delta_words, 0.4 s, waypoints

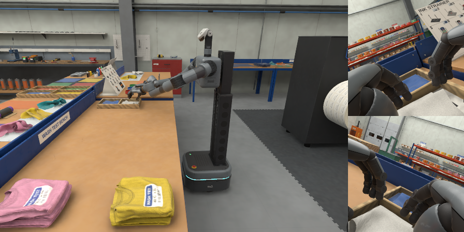R -355 512 1953, -30 86 -40, -90 -40 -19, 41, tips 17 18 124, 26 76 125, 6 76 124, -15 76 121. L -357 512 1864, -34 86 37, 91 40 -11, 42, tips 17 -17 123, 26 -76 124, 6 -76 124, -15 -76 121. Base. Camera 606, 0 35 94, 100 -1 0

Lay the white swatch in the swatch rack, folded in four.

R right 1 up 7 away 2 tipright 2 open 4t500498500i500502500m500502500r500502500 L right 3 up 7 near 2 tipright 2 open 4t500502500i500498500m500498500r500498500 B500500500
